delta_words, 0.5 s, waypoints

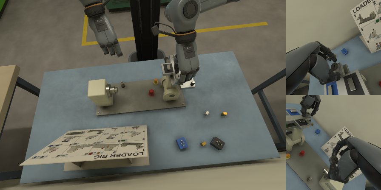R -132 431 374, 0 100 0, 35 0 -94, 10, tips 17 28 108, 25 63 109, 6 45 64, -14 43 56. L 116 474 280, 0 100 0, -27 0 96, 19, tips 17 -22 123, 26 -71 125, 6 -44 75, -13 -40 66. Base. Camera 752, -5 92 40, 100 5 0

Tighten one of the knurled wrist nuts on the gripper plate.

R right 0 tipaway 0 close 10t501504499i499495498m500500500r500500500 L up 1 away 1 tipaway 0 close 12t500493500i500509500m500500500r500500499 B500500500
